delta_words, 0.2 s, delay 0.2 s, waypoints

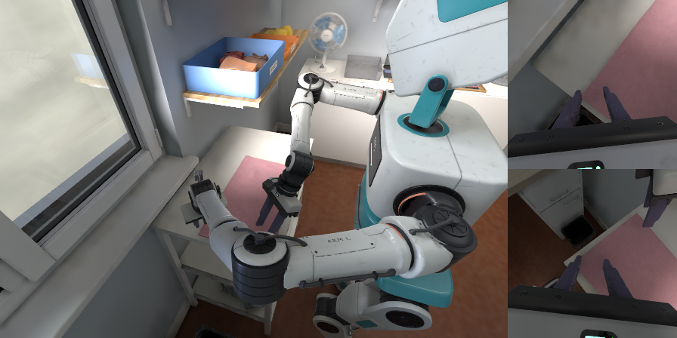R 17 680 474, -37 91 -17, -43 0 90, 50. L -185 701 530, -17 92 36, 90 0 43, 50. Base. Camera 1545, -2 66 75, 100 2 0

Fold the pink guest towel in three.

R right 1 up 1 near 8 ccw 1 L left 2 up 1 tipaway 0 B500500500
